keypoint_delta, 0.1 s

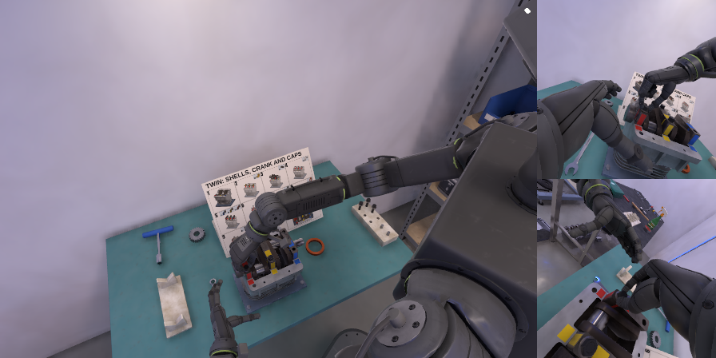R -94 751 389, 0 100 0, -85 0 -53, 2, tips 13 30 104, 13 51 105, 5 38 58, -8 35 52, -18 34 47. L -107 749 302, 51 36 78, 78 19 -59, 81, tips 12 25 95, 18 -104 95, 3 -104 96, -10 -104 93, -24 -101 75. Base. Camera 976, -3 72 70, 100 4 0

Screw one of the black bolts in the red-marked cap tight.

R500500500505499502496499497t502495500i500504500m500500499r500500499l500500500 L500500500t501501499i500500500m500499500l500500501 B500500500
